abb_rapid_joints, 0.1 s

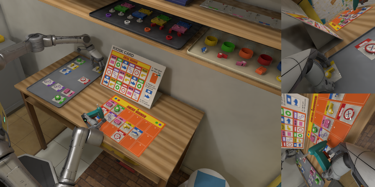R joints 20 56 -21 129 91 -57 118, 524 -130 90, -12 99 0, 47 6 -88, 43, tips 14 25 137, 29 106 137, 5 63 129, -14 65 127. L joints 69 54 -62 55 113 -62 -53, 784 376 22, 0 0 -100, -53 85 -1, 54, tips 13 -16 134, 26 -86 135, 7 -85 135, -11 -43 71. Torso joints 612. Base. Camera 282 -952 1063, 43 60 -68, 86 -51 9
T_ROB_R: MoveAbsJ [20.1,56.0,-20.8,128.5,91.0,-57.1,117.5], vmax, fine, tool0;
T_ROB_R: g_MoveTo 42.9;
T_ROB_R: Set_thumb [14.2,25.4,136.8];
T_ROB_R: Set_index [28.7,105.9,136.8];
T_ROB_R: Set_middle [4.6,63.1,128.6];
T_ROB_R: Set_ring [-14.0,64.6,126.7];
T_ROB_L: MoveAbsJ [68.5,54.3,-62.0,54.9,113.3,-62.3,-52.5], vmax, fine, tool0;
T_ROB_L: g_MoveTo 53.6;
T_ROB_L: Set_thumb [12.9,-15.8,133.7];
T_ROB_L: Set_index [25.8,-85.7,135.1];
T_ROB_L: Set_middle [7.3,-85.5,134.9];
T_ROB_L: Set_ring [-10.8,-43.1,70.8];
Set_torso [612.2];
Set_base [0.0,0.0,0.0];

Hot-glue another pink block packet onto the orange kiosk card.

T_ROB_R: MoveAbsJ [20.0,56.0,-20.7,128.6,90.9,-57.0,117.5], vmax, fine, tool0;
T_ROB_R: g_MoveTo 0.0;
T_ROB_R: Set_thumb [21.2,62.4,125.8];
T_ROB_R: Set_index [26.7,85.9,139.9];
T_ROB_R: Set_middle [5.3,48.0,119.9];
T_ROB_R: Set_ring [-11.8,48.1,118.6];
T_ROB_L: MoveAbsJ [68.6,54.3,-62.0,55.0,113.3,-62.3,-52.5], vmax, fine, tool0;
T_ROB_L: Set_thumb [12.4,-15.1,133.8];
T_ROB_L: Set_index [25.8,-86.4,135.0];
T_ROB_L: Set_middle [7.4,-85.4,134.9];
T_ROB_L: Set_ring [-10.9,-43.1,70.9];
